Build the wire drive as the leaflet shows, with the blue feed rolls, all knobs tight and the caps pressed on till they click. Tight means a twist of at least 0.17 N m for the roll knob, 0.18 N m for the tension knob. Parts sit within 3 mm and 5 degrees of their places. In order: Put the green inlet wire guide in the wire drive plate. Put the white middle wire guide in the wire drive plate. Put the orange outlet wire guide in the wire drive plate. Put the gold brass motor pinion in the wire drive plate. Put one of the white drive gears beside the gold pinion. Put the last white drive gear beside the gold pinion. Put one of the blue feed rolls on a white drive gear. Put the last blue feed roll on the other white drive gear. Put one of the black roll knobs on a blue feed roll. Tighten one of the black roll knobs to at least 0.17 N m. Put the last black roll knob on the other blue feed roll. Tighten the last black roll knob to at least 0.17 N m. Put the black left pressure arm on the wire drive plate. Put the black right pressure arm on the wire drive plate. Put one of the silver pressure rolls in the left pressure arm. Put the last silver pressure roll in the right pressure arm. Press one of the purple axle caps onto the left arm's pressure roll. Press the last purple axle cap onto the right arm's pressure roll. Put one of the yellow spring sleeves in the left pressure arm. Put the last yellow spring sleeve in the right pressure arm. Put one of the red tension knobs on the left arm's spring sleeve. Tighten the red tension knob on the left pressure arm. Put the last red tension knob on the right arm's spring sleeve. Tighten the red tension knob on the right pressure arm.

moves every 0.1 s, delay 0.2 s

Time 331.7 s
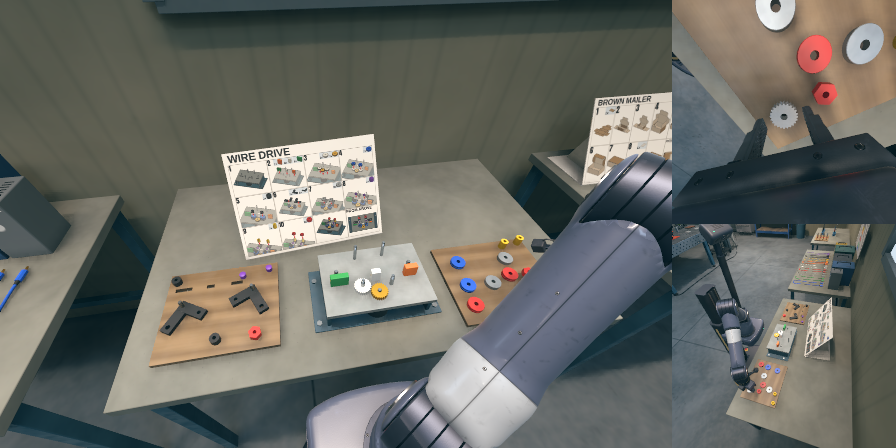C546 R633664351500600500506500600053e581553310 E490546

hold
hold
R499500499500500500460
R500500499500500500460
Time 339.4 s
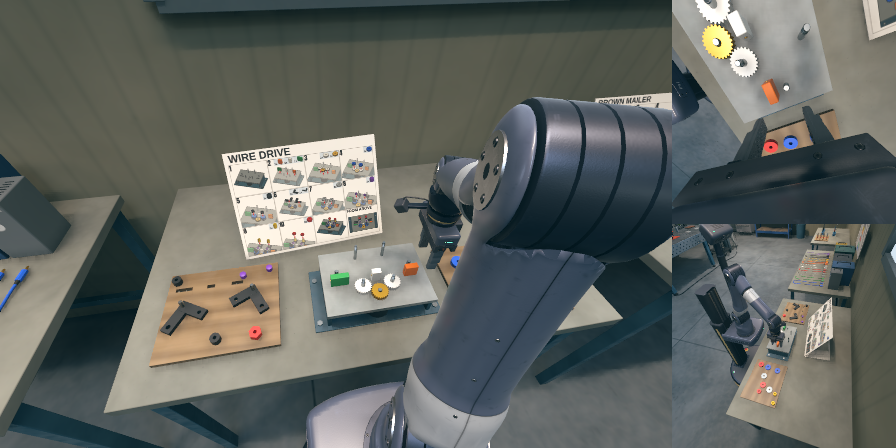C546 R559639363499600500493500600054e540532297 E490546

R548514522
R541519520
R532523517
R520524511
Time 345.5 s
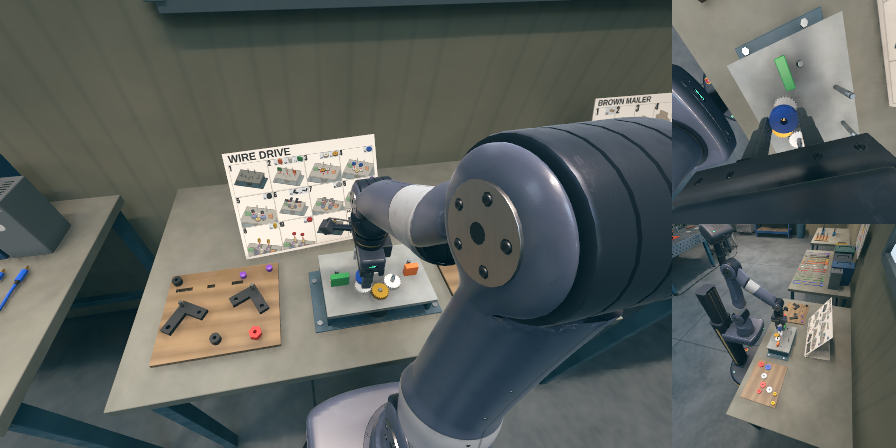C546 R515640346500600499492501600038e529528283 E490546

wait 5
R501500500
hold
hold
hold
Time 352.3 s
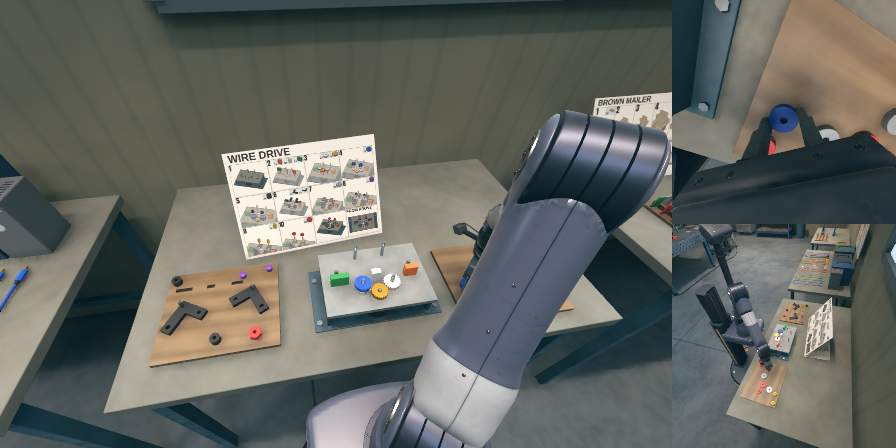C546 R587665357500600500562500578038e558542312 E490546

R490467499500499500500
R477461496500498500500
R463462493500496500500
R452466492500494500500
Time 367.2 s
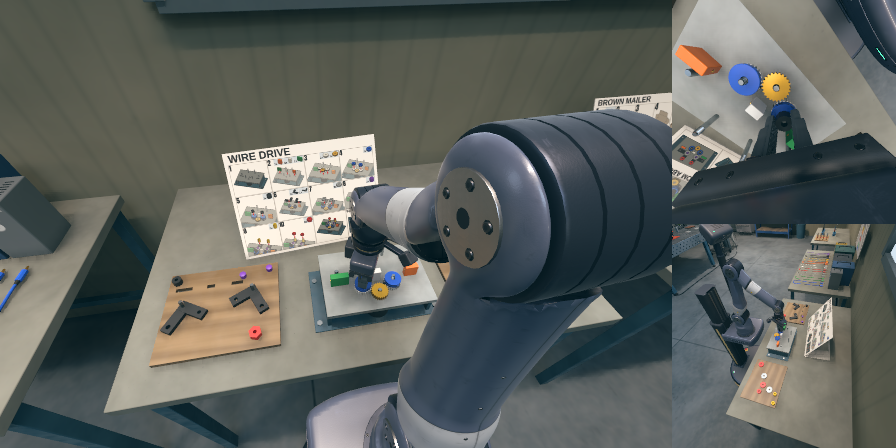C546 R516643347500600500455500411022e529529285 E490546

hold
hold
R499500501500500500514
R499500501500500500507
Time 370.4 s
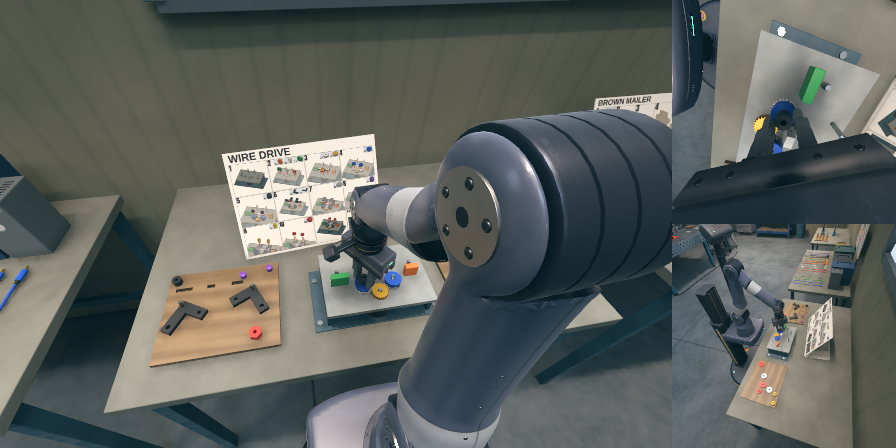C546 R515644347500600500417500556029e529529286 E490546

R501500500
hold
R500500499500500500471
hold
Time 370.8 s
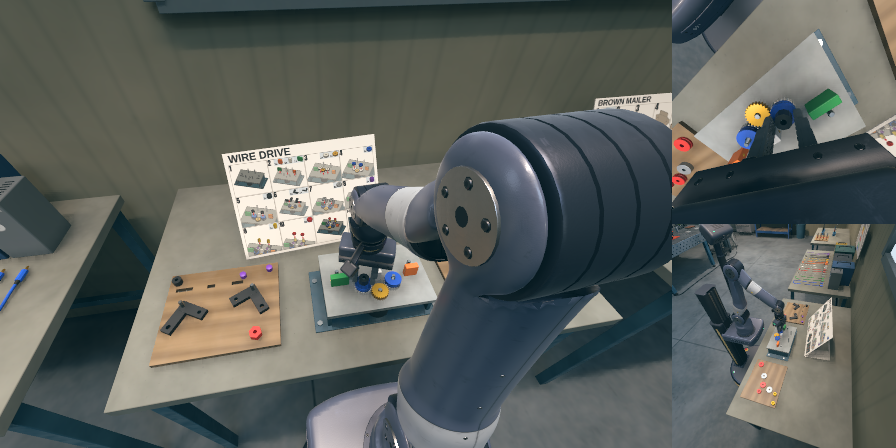C546 R516643347500600500402500520029e529529286 E490546

hold
hold
R500500500500504500500
R500500500501523500500
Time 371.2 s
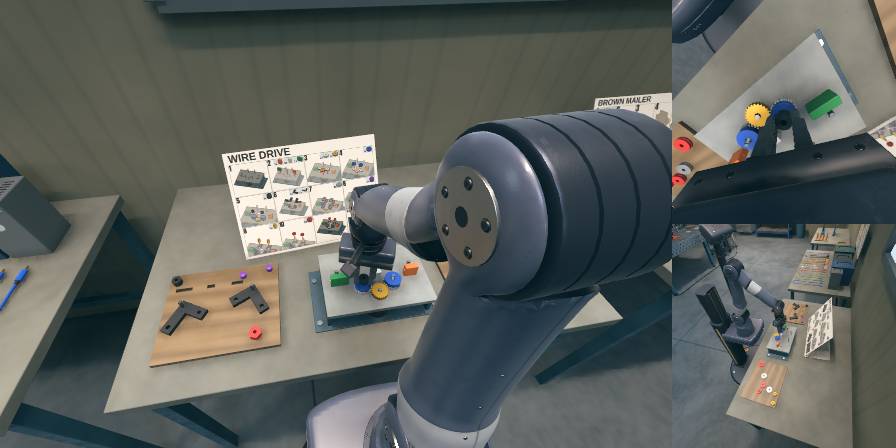C546 R516643347500600500402501520022e529529285 E490546

R500500500501544500500
R500499499500554500500
R500499499500556500500
R500499500500556500500
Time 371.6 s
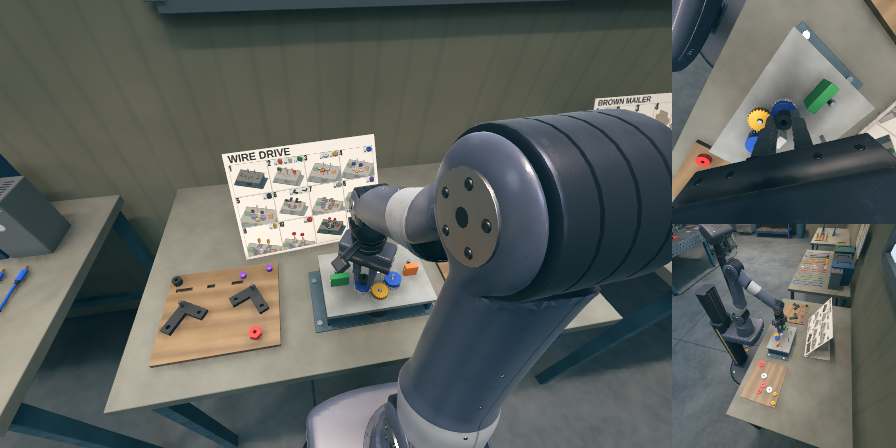C546 R516644347500600500420500560022e529529285 E490546

R500499500500556500500
R500500500500556500500
R500500500500556500500
R500499500500556500500
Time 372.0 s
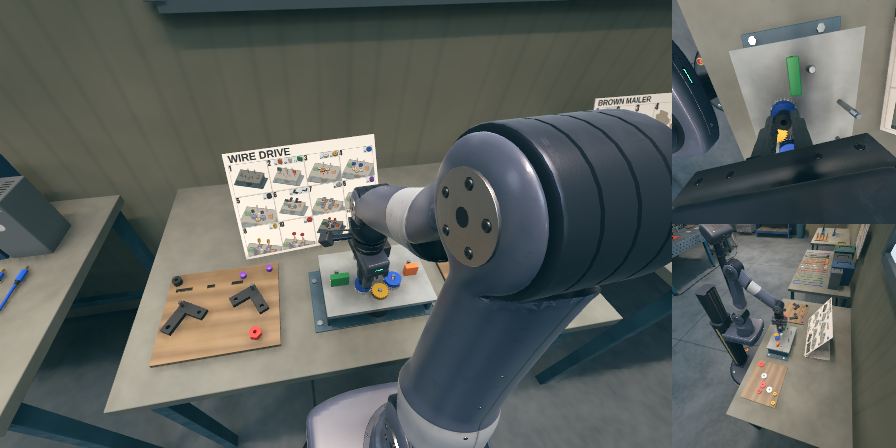C546 R516644347500600500490500600022e529529285 E490546

R500499500500556500500
R500499500500556500500
R500499501500556500500
R500499501500555500500
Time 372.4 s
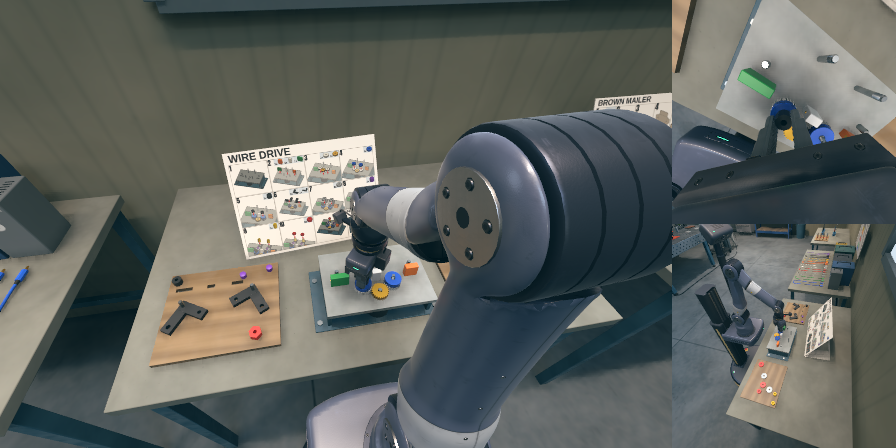C546 R516644347500600500568500573022e529529285 E490546

R500499501500556500500
R500499501500556500500
R500499501500556500500
R500499501500556500500
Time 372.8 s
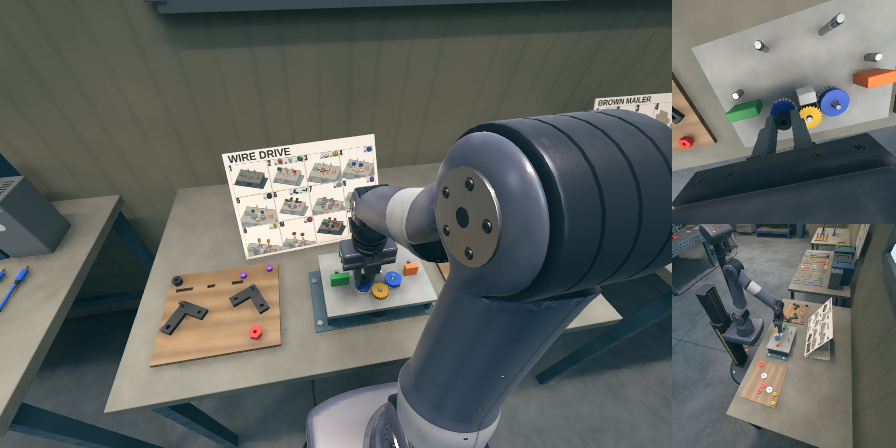C546 R516644347500600500600500499022e529529285 E490546

R500499501500556500500
R501499501500556500500
R501499501500555500500
R501499501500556499500
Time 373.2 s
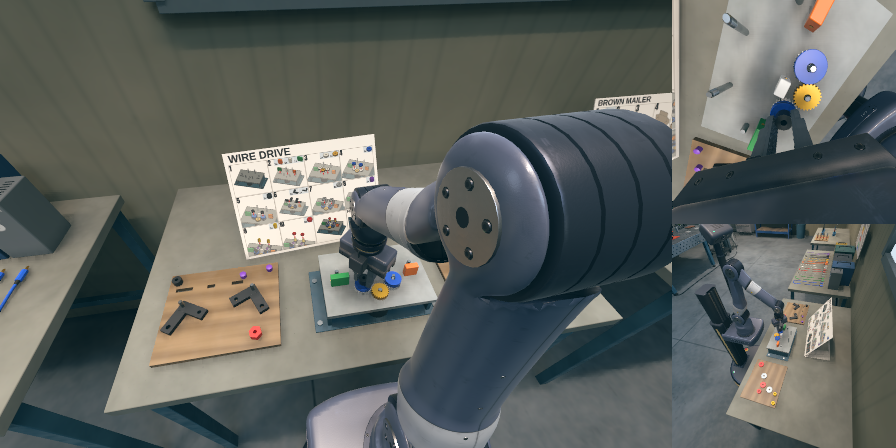C546 R516644347500600500566500425022e529529285 E490546

R501499501500556499500
R501499501500556500500
R501499501500552500500
R501499500500533500500
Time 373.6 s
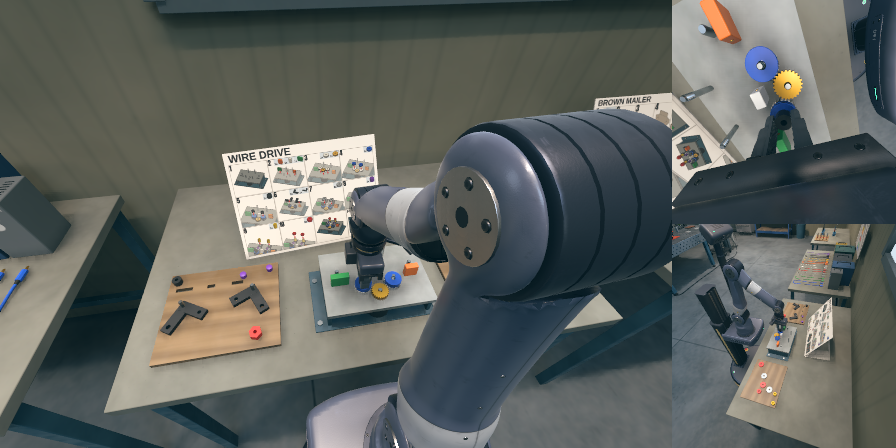C546 R516644347500600500488500401022e529529286 E490546

hold
hold
R501499500500500500500
hold
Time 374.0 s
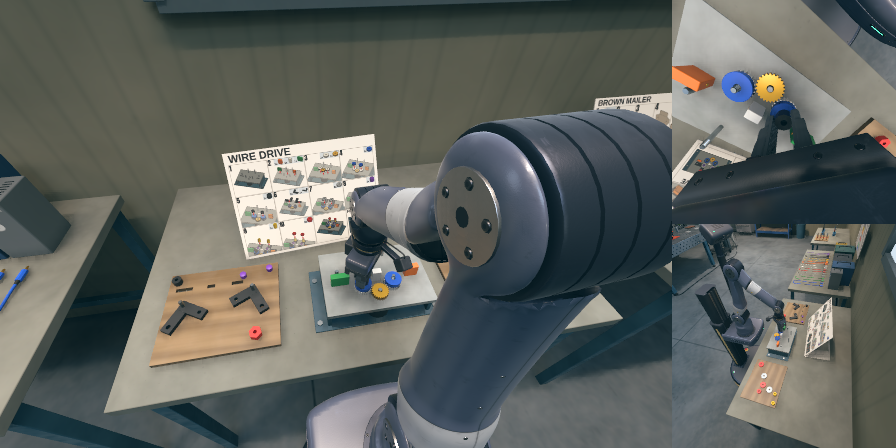C546 R516644347500600500451500413022e529529285 E490546

R501499500500500500515
R501499500500500500507
hold
hold
R500500500500496500500
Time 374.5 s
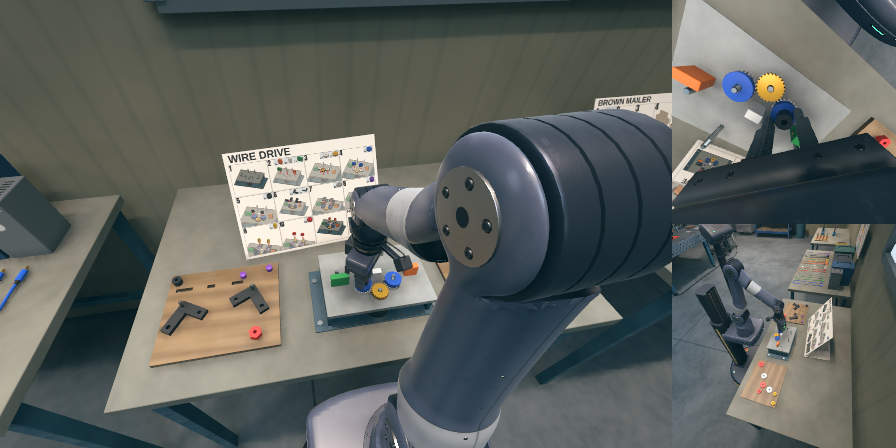C546 R516644347500600500451500413029e529529285 E490546

R500500500500477500500
R500500500500456500500
R500500499500446500500
R500500499500444500500
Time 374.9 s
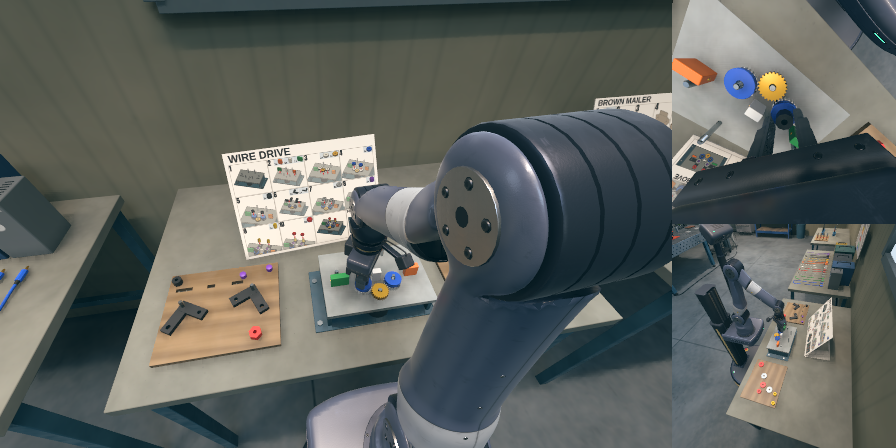C546 R516644347500600500473500404029e529529286 E490546

R501500500500444500500
R501500500500445500500
R501499500500444500500
R501499499500444500500
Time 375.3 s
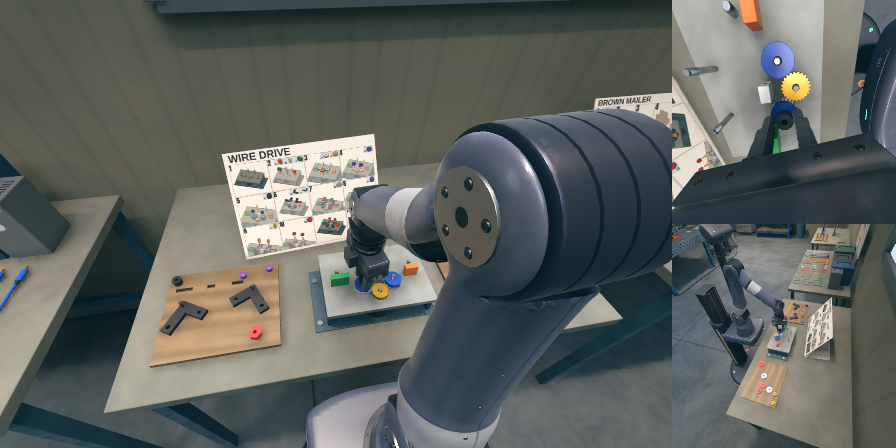C546 R516644347500600500553500415029e529529286 E490546

R501500500500445500500
R500500500500445500500
R500499500500445500500
R501499500500444500500
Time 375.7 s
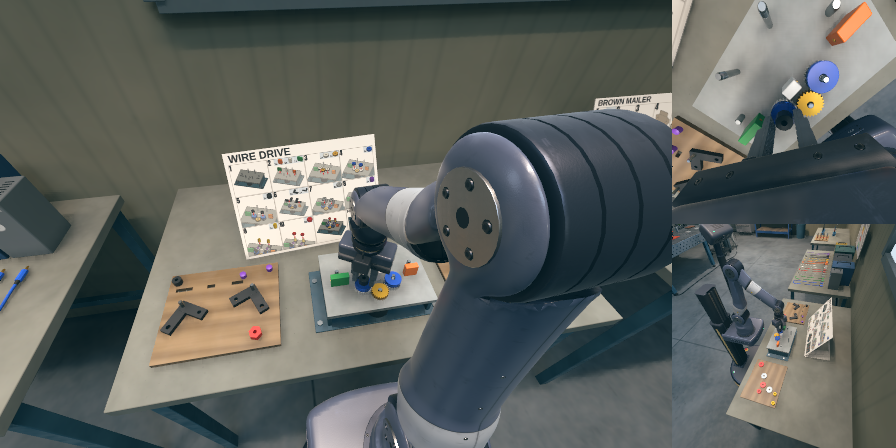C546 R516644347500600500598500483029e529529285 E490546

R501500500500445500500
R501500500500444500500
R500500500500445500500
R500500500500445500500
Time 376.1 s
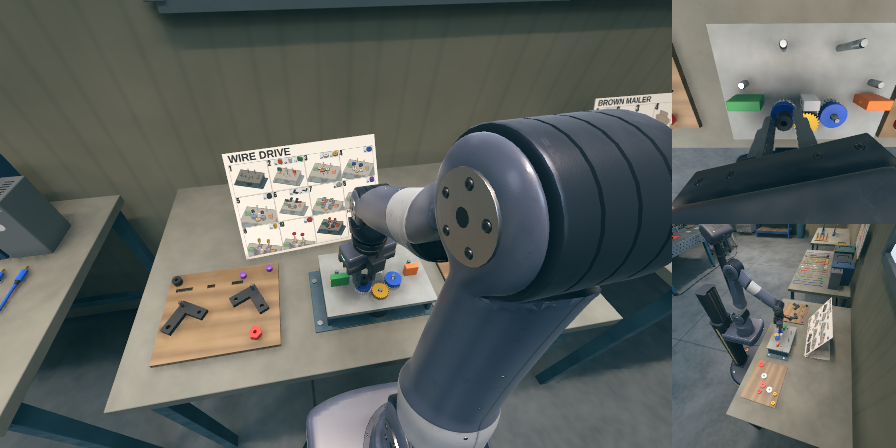C546 R516644347500600500579500561029e529529285 E490546

R500500499500445500500
R501500499500444500500
R501500499500444500500
R501500500500445500500
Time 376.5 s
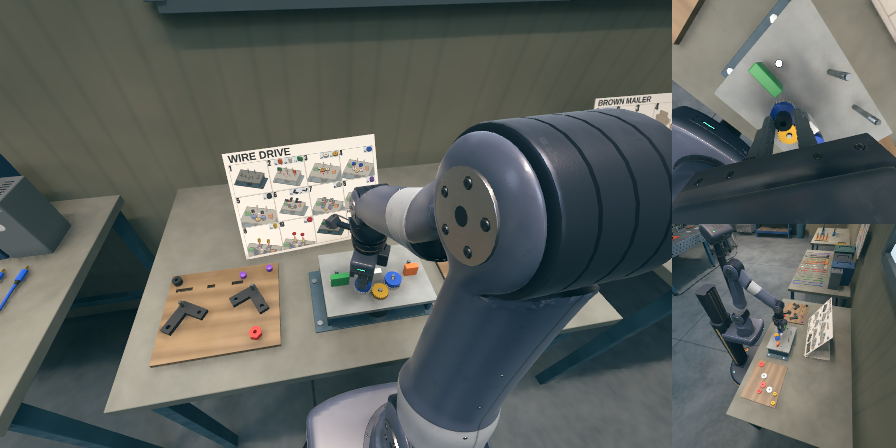C546 R515644347500600500507500600029e529529286 E490546

R500500500500444500500
R500499500500444500500
R500499500500444500500
R501500500500449500500
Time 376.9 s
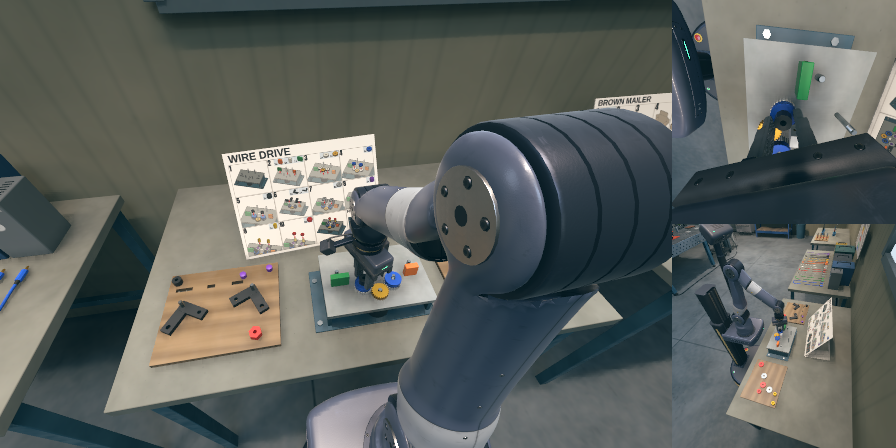C546 R515644347500600500430500572029e529529286 E490546

R501500500500467500500
hold
hold
R500500499500500500471
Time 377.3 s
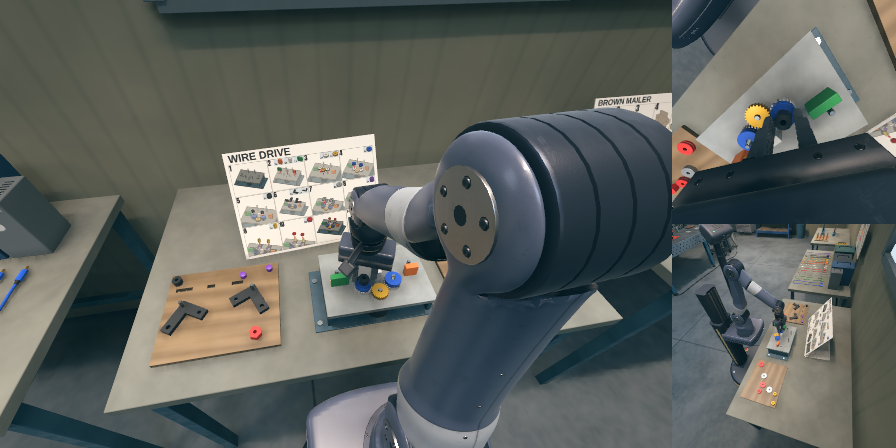C546 R516644347501600500402501520029e529529286 E490546

hold
hold
R500499500
R500499500501504501500
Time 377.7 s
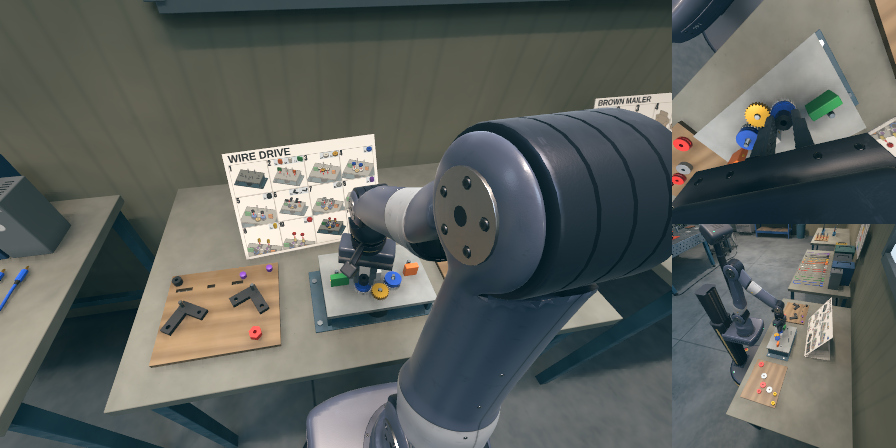C546 R516644347501600500402501519022e529529286 E490546

R500499500501524501500
R500500500500545500500
R500500500500553500500
R500500500500555500500
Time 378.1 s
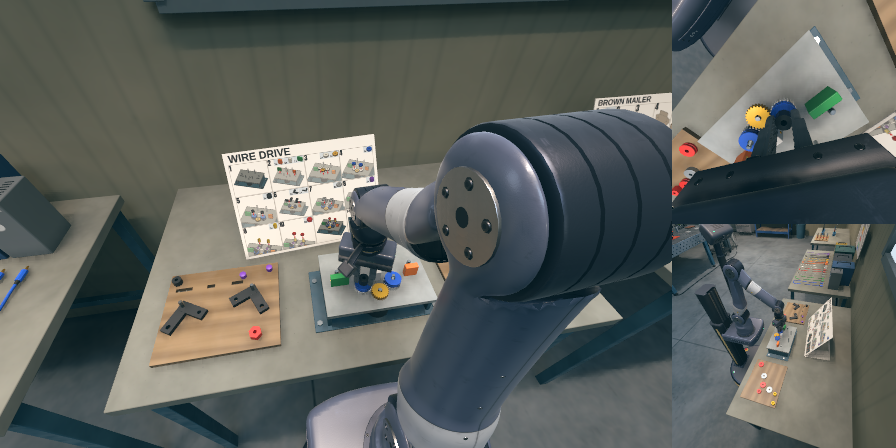C546 R516644347500600500409500542022e529529286 E490546

R500500500500556500500
R500499500500556500500
R499499500500556500500
R499499500500556500500
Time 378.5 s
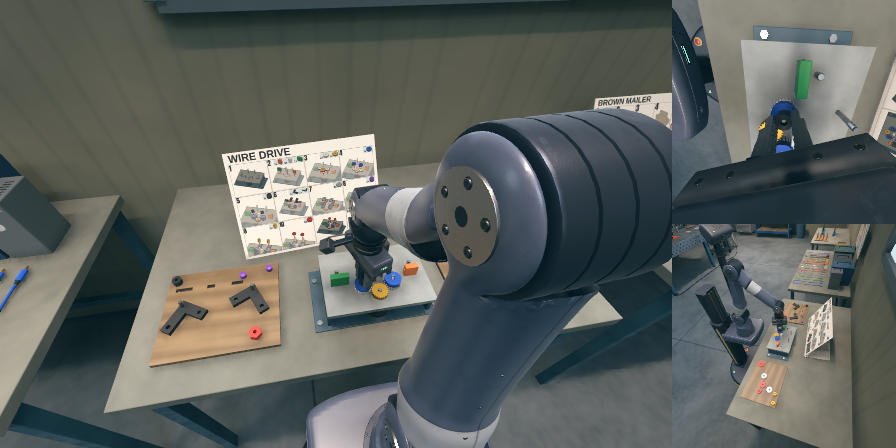C546 R516644347500600500470500596022e529529286 E490546

R499499501500555500500
R499499501500556500500
R499499501501556500500
R499499501501556500500
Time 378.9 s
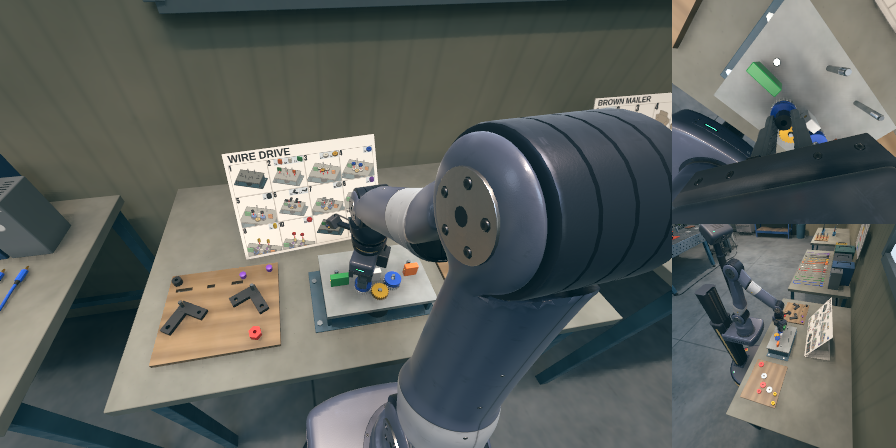C546 R515644347500600499551500586022e529529286 E490546

R500499501501556500500
R500500501500556500500
R500500501500556500500
R500500501501555500500
